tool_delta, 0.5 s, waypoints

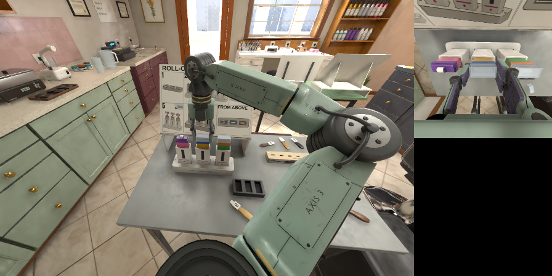R -17 344 419, 0 100 0, 100 0 -8, 51. Base. Camera 537, 0 65 76, 100 0 0

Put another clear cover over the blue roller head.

R501500502500500500511
